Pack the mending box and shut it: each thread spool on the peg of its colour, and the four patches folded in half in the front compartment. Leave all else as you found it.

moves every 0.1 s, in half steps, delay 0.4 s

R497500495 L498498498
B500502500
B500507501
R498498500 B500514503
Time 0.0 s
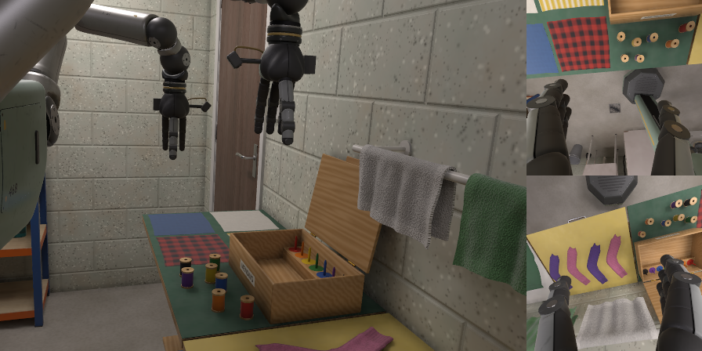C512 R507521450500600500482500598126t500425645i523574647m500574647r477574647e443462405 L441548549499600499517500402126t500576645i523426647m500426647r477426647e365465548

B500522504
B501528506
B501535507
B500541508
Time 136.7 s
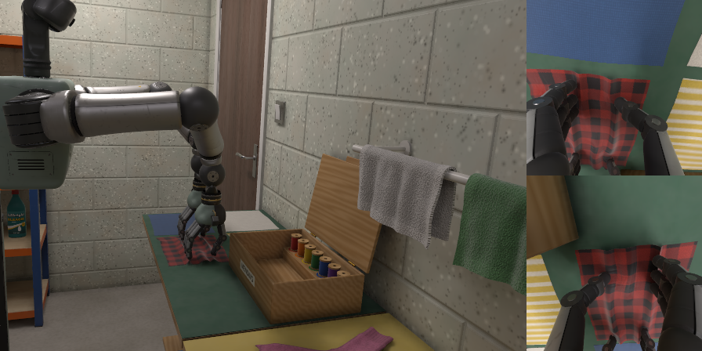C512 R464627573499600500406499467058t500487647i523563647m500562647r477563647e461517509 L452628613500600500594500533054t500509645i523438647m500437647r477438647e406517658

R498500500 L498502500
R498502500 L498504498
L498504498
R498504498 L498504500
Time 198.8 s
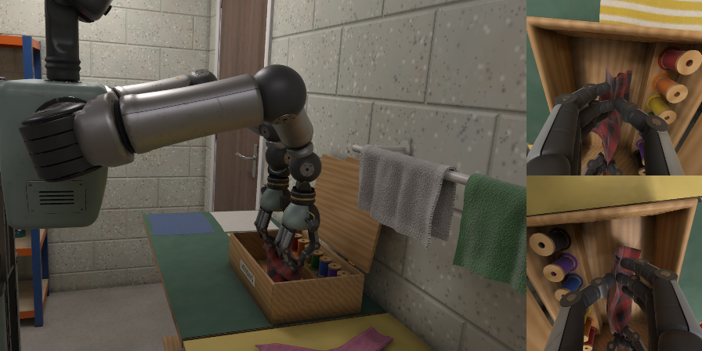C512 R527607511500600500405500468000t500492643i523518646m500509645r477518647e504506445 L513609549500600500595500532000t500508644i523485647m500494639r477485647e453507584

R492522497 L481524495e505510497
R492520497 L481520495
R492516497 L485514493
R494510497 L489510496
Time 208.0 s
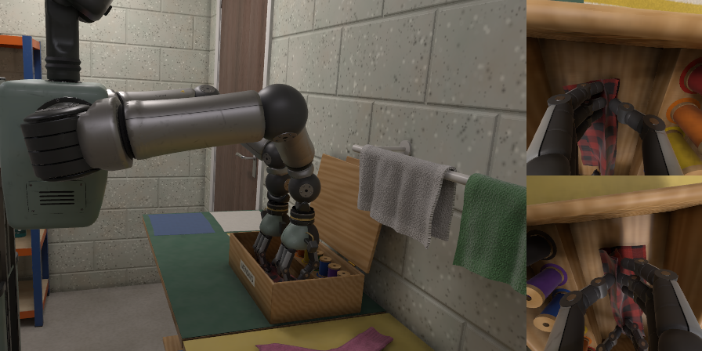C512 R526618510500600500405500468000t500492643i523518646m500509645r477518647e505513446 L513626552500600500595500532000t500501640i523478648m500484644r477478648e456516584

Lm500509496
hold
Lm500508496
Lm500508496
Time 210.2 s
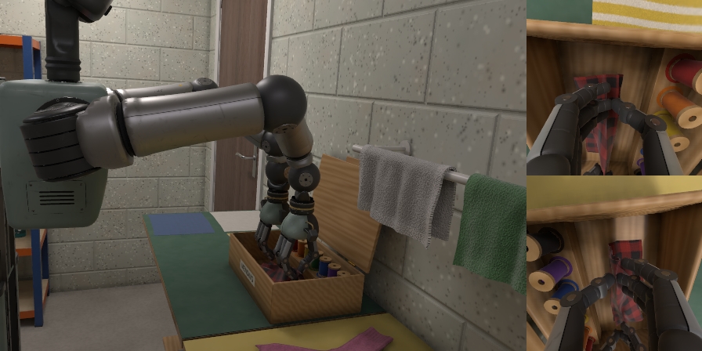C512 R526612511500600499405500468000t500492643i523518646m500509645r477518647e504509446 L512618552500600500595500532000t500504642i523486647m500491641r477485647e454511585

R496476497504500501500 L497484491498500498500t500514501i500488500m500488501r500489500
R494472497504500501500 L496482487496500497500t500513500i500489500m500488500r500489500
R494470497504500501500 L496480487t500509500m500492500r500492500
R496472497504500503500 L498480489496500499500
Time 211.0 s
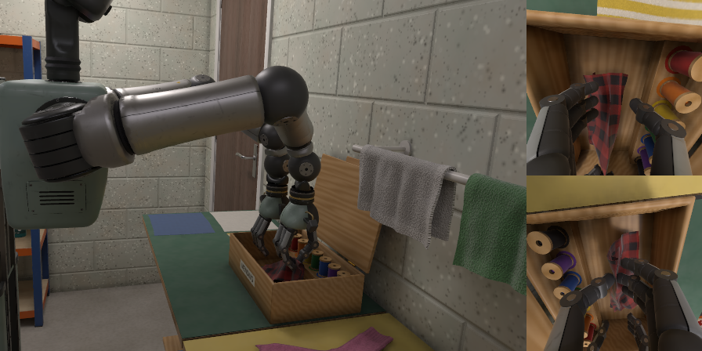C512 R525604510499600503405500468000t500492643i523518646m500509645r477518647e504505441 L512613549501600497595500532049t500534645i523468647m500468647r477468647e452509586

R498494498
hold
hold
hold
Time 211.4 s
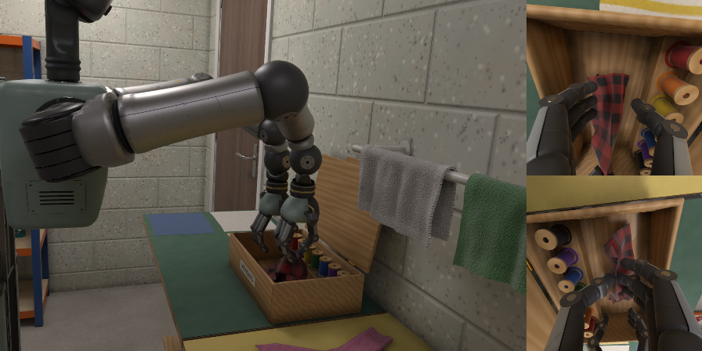C512 R525601511498600505405500468000t500492643i523518646m500509645r477518647e504503440 L512610547501600495595500532050t500535645i523467647m500467647r477467647e452508587

hold
L498502498
L501506496
L503510494
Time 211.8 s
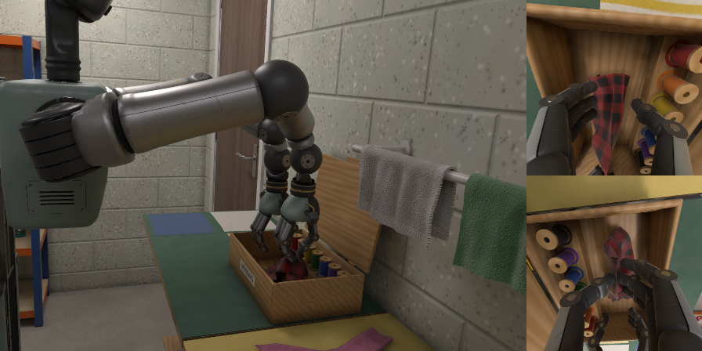C512 R525601511498600505405500468000t500492643i523518646m500509645r477518647e504503440 L512610547501600495595500532050t500535645i523467647m500467647r477467647e452508587

L505514493
L508520489
L508524489
L508526489
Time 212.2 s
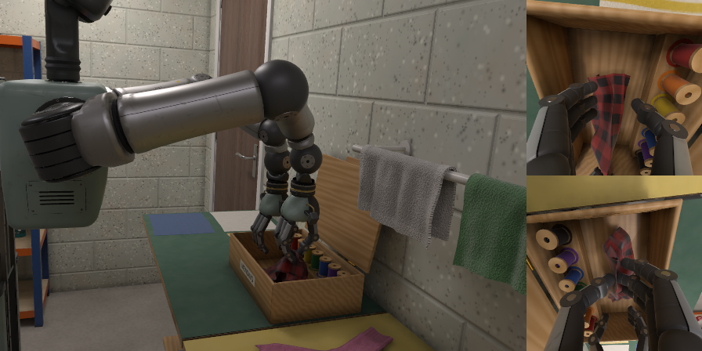C512 R525601511498600505405500468000t500492643i523518646m500509645r477518647e504503440 L512612547501600495595500533050t500535645i523467647m500467647r477467647e452509586

L506526491
L503526492502500498500
L501526494
L501524494502500500500
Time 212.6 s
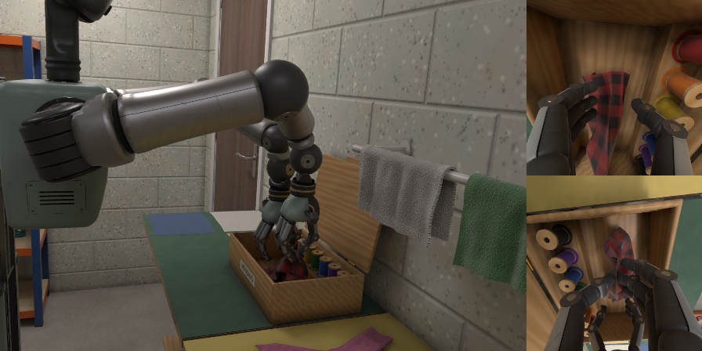C512 R525601510498600505405500468000t500492643i523518646m500509645r477518647e504503440 L515617545501600495595500532050t500535645i523467647m500467647r477467647e455513583

L499520494
L499514496
L498508498
hold
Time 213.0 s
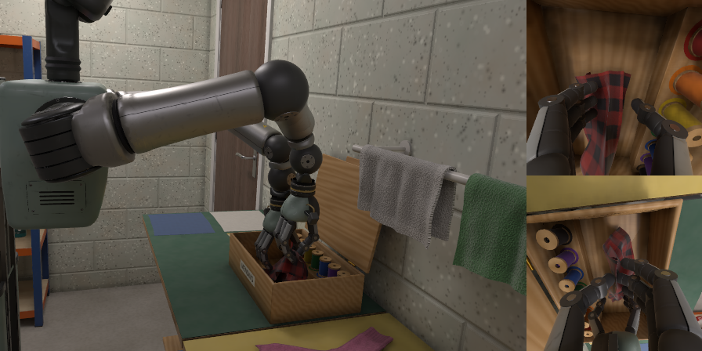C512 R525601511498600505405500468000t500492643i523518646m500509645r477518647e504503440 L515623544501600496595500532050t500535645i523467647m500467647r477467647e457516581

hold
hold
Lt500490500i500506500m500506500r500506500
Lt500491501i500505501m500509499r500505501
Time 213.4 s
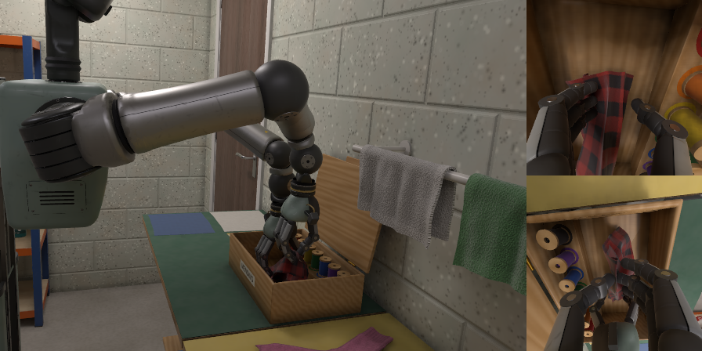C512 R525601510498600505405500468000t500492643i523518646m500509645r477518647e504503440 L516625543501600496595500532050t500535645i523467647m500467647r477467647e458518580

Lt500491501i500505501m500510499r500505501
Lt500490500i500506500m500509498r500506500
Lt500489499i500507500m500509498r500507500
Lt500489498i500507499m500509497r500507499
Lt500489498i500507499m500509497r500507499
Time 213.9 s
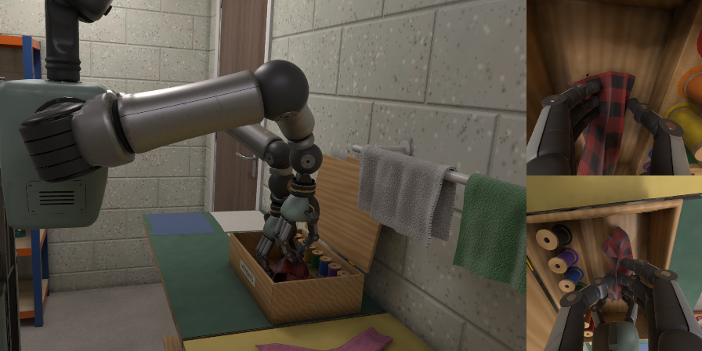C512 R525601510498600505405500468000t500492643i523518646m500509645r477518647e504503440 L516625543501600496595500532035t500527646i523472648m500474646r477472647e458518580

Lt500489498i500506499m500509497r500506499
Lt500490498m500509496
Lt500492498m500509496
Lm500508496
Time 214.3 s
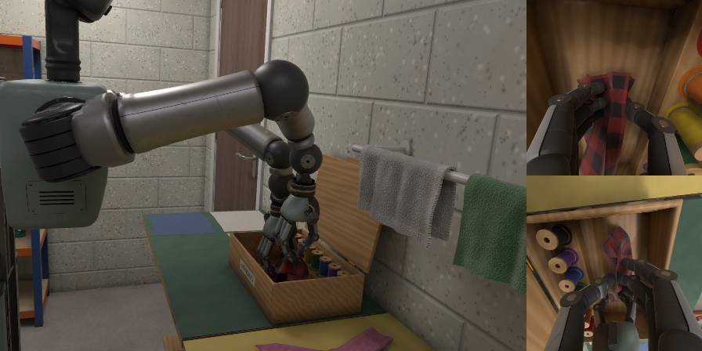C512 R525601510498600505405500468000t500492643i523518646m500509645r477518647e504503440 L516625543501600496595500532013t500516645i523480647m500485643r477479647e458518581

Lm500508496
hold
hold
L498496500
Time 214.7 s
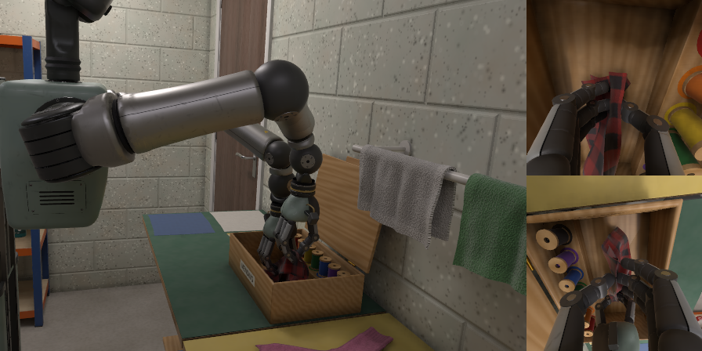C512 R525601510498600505405500468000t500492643i523518646m500509645r477518647e504503440 L516625543501600496595500532000t500508643i523483646m500491641r477483646e458518581

R496496499 L496492499
R496492497 L496486501
R496488497 L493480503
R496486497502500500500 L491474503
R494486497 L491468503m500508496
R492484497 L491466503
R492484497 L489464504
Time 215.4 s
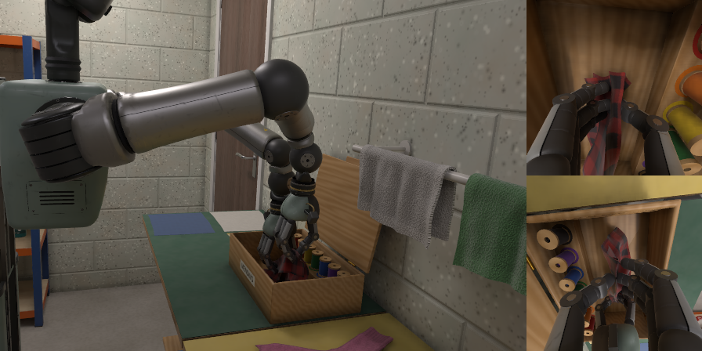C512 R524599510498600505405500468000t500492643i523518646m500509645r477518647e504502440 L515623543501600496595500532000t500508643i523483646m500491641r477483646e457516581

R492482497 L487464504498500500500e491476507
R490482496 L486466502
R489482496 L486466502
R489482494 L486468502
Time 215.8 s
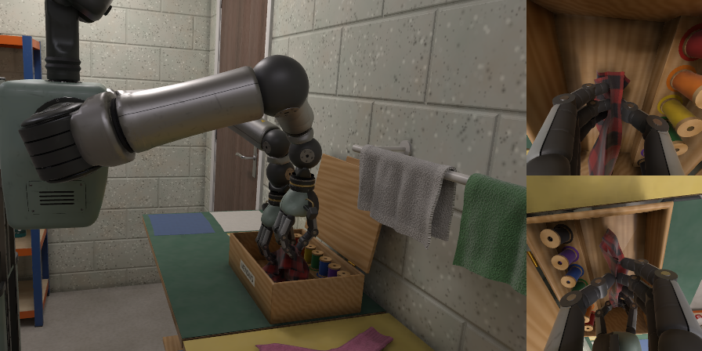C512 R524596510498600505405500468000t500492643i523518646m500509645r477518647e503501438 L514616544502600496595500532000t500509643i523483646m500491641r477483646e455512584

R487482494 L484466499
R485484493 L482468499
R487482494 L482468499
R487482494 L482468499
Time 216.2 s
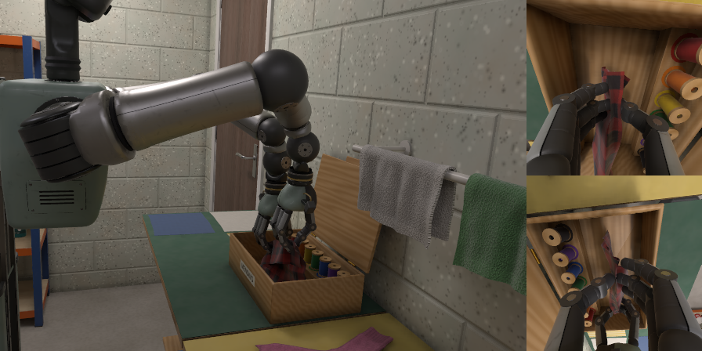C512 R522593509498600506405500468000t500492643i523518646m500509645r477518647e503499436 L511609545502600495595500532000t500509643i523483646m500491641r477483646e452507586

R487484496 L482472499
R489488496 L484474499
R492490497 L488482498
R494492497 L492486499
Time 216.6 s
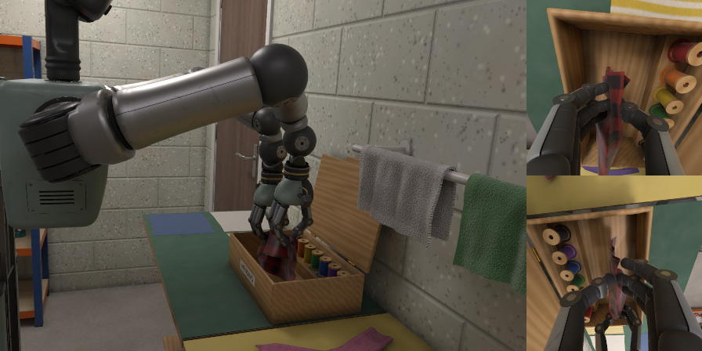C512 R519589508498600505405500468000t500492643i523518646m500509645r477518647e502497435 L507602545502600495595500532000t500509643i523483646m500491641r477483646e449503589

L494492499
hold
hold
hold
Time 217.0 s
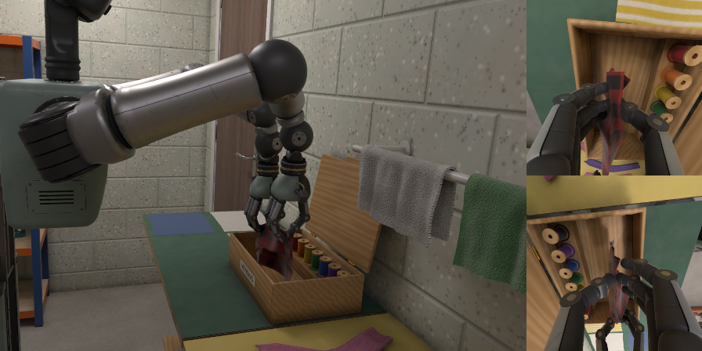C512 R518587508498600505405500468000t500492643i523518646m500509645r477518647e502496434 L505598545502600495595500532000t500509643i523483646m500491641r477483646e447501590

hold
hold
hold
hold
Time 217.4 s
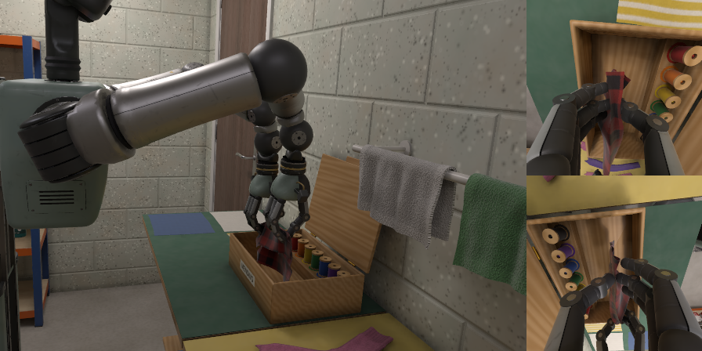C512 R518587508498600505405500468000t500492643i523518646m500509645r477518647e502496434 L505598545501600495595500532000t500509643i523483646m500491641r477483646e447501590

R494498497 L496498497
R490500496 L492498497
R487500496 L489500496
R483502493 L487502496
R477502492 L483502495
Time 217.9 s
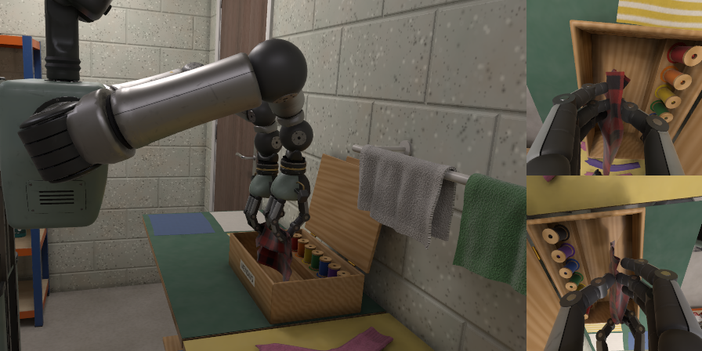C512 R518587508498600505405500468000t500492643i523518646m500509645r477518647e502496434 L505598545501600495595500532000t500509643i523483646m500491641r477483646e447501590

R475504492 L481504495
R479508492 L483510495
R483514495 L485516495
R492518499 L494518499
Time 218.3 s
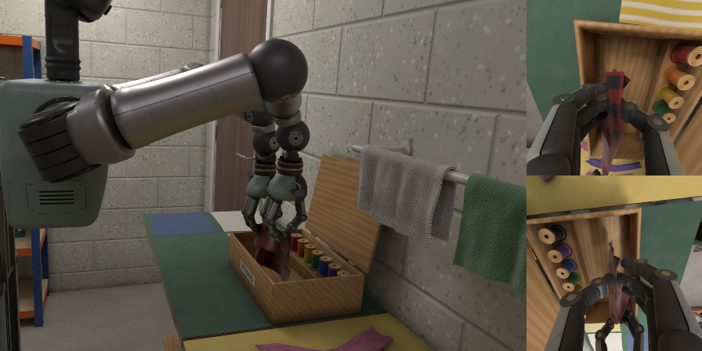C512 R515588507498600505405500468000t500492643i523518646m500509645r477518647e502496432 L503599544501600495595500532000t500509643i523483646m500491641r477483646e446501591

R502520500e502510513 L502522500
R510520502e500506514 L508522501
R512518502e502510514 L511520504
R513516504 L511514504
